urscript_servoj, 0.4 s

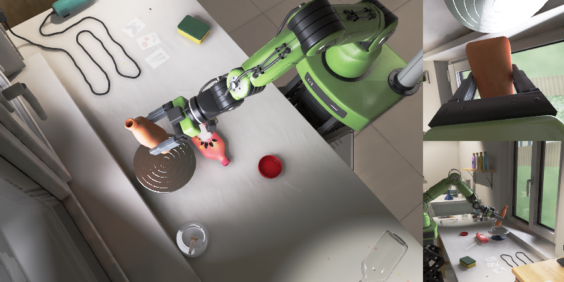R joints -3 50 -14 102 5 -32 17, 626 -118 933, 85 -26 -46, 30 95 0, 74. Torso joints 183. Camera 770 257 1844, -26 -28 -92, -80 60 5
servoj([-0.0459, 0.8685, -0.2516, 1.7865, 0.0849, -0.5615, 0.3008])
rq_move(55)
set_torso([0.183])

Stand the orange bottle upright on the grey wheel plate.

servoj([-0.2621, 1.0865, -0.1682, 1.7379, 0.7910, -0.6557, 0.9184])
rq_move(82)
